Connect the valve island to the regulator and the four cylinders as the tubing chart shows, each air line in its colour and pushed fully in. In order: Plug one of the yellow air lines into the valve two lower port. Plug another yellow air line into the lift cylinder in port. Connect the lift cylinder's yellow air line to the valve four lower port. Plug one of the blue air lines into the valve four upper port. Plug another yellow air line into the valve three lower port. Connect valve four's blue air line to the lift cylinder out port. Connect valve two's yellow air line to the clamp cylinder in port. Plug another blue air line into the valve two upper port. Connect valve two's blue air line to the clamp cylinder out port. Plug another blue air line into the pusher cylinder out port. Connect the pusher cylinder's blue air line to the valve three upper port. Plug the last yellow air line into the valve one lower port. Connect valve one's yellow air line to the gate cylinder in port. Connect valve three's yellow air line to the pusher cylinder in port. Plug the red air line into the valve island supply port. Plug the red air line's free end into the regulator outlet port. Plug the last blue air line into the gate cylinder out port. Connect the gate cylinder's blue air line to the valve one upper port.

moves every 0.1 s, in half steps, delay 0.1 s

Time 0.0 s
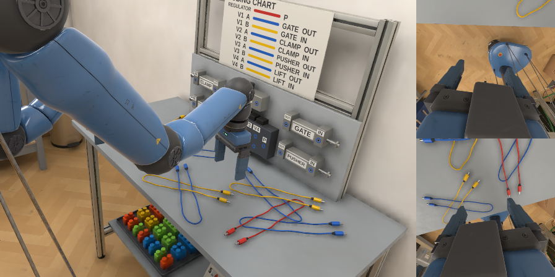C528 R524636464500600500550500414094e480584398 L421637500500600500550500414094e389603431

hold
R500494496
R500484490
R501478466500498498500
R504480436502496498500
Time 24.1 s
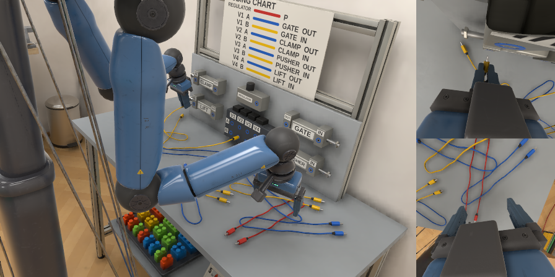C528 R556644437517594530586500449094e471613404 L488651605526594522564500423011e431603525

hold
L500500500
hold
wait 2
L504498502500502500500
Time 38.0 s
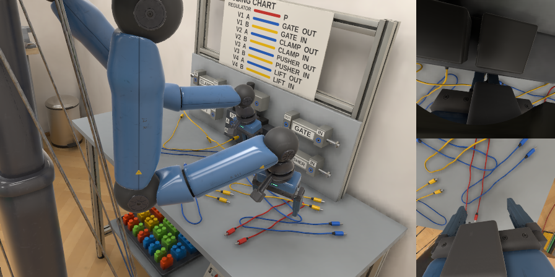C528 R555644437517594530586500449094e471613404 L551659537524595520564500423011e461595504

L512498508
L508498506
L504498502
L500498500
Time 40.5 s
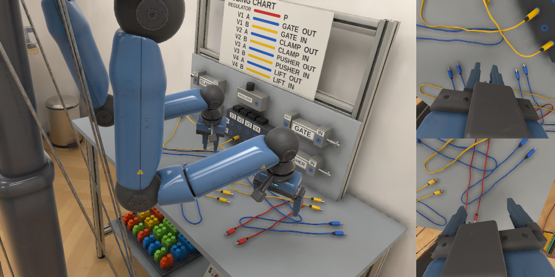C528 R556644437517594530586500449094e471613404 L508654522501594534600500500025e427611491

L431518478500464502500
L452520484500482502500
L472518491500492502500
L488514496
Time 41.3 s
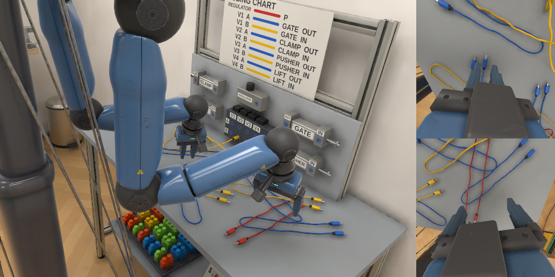C528 R556644437517594530586500449094e471613404 L493660517491594533597501524025e419613490

L500510502
L500522502
L500536500500498498500
L500544500
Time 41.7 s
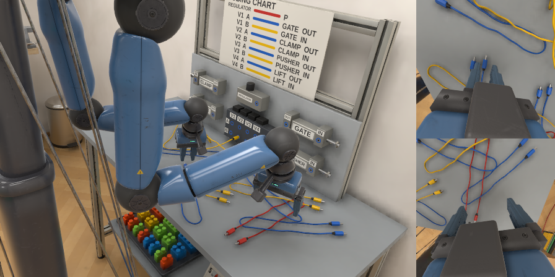C528 R556644437517594530586500449094e471613404 L494665517492594533597500524025e419613490

L498542500
L498532500
L500522500
L500512500
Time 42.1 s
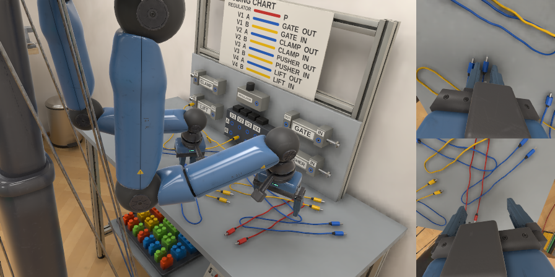C528 R556644437517594530586500449094e471613404 L493672518492594533597500524025e419613490

L500504500
L500502500
L500502500500500500474
hold
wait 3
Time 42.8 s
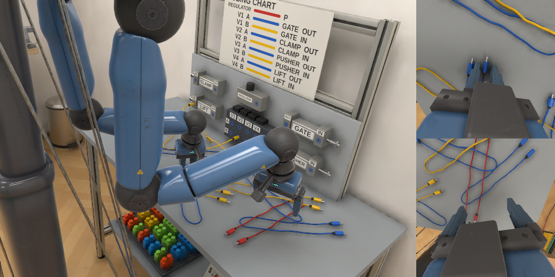C528 R556644437517594530586500449094e471613404 L493673518492594533597500524021e419613490

hold
hold
hold
hold
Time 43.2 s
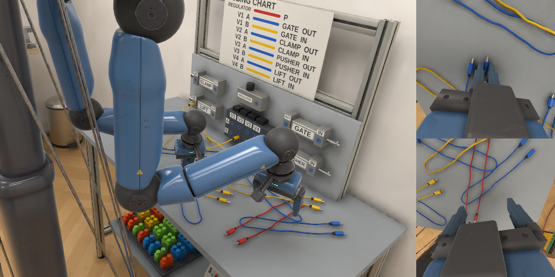C528 R556644437517594530586500449094e471613404 L493673517492594533597500524011e419613490

hold
hold
hold
L500500500
L500490500
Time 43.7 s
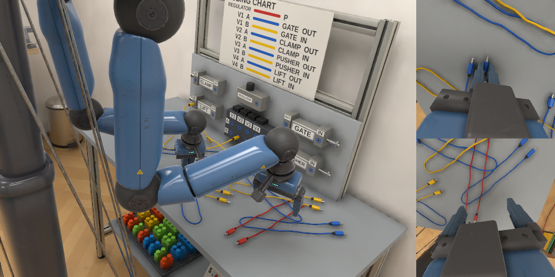C528 R556644437517594530586500449094e471613404 L493673517492594533597500524011e419613490

L502476502
L510460504500506500500
L522450509500514500500
L547452522500532500500
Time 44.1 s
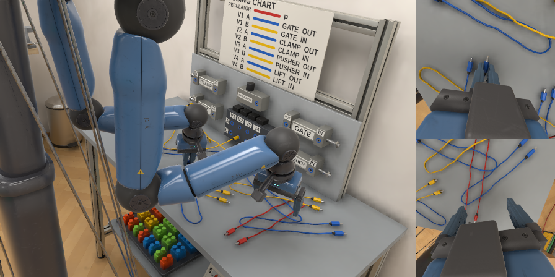C528 R556644437517594530586500449094e471613404 L496665518494594533598500519011e420613490

L577458533500554500500
L601462539502570500500
L611466540502576500500
L613470534500578500500
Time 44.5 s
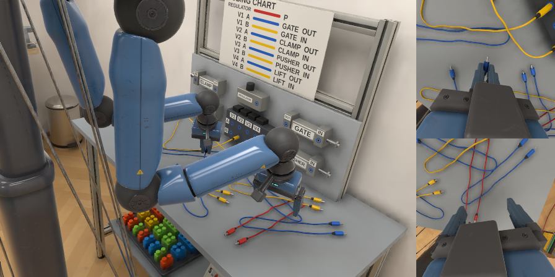C528 R556644437517594530586500449094e471613404 L517656527510594533595500470011e432610493

L609472528500576500500
L597472519500566498500
L584476511500552498500
L566482506500532498500
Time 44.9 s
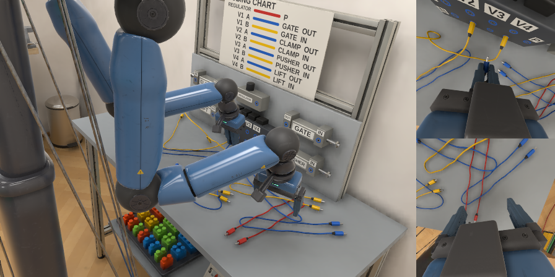C528 R556644437517594529586500449094e471613404 L538651531525594524569500428011e447604498

L550486506500516500500
L532492507500508500500
L518496509
hold
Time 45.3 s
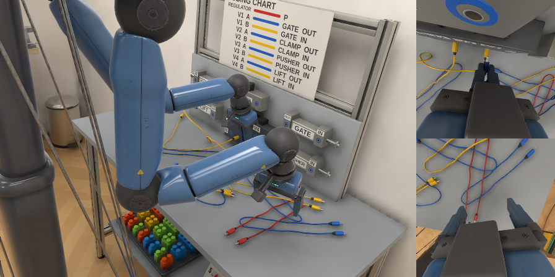C528 R556644437517594530586500449094e471613404 L546649533526594522563500423011e454600501

L502500502
L500500500
hold
hold
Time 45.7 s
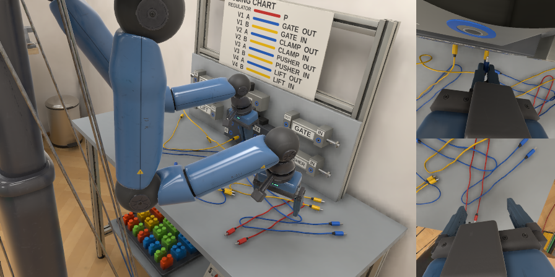C528 R556644437517594530586500449094e471613404 L547649533527594522563500423011e454600501

hold
hold
L498500498
hold
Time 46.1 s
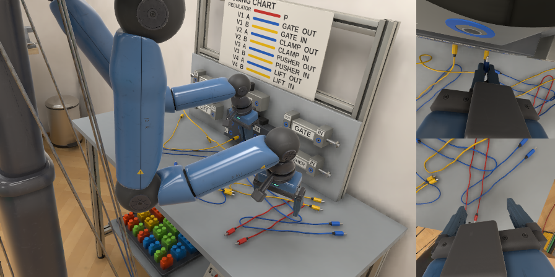C528 R556644437517594530586500449094e471613404 L547649533527594522563500423011e454600501

hold
hold
hold
L504500504
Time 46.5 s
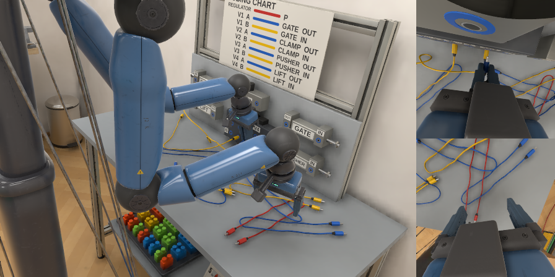C528 R556644437517594530586500449094e471613404 L547649533527594522563500423011e454600501

L506498506
L508498508
L508498508
L508498506
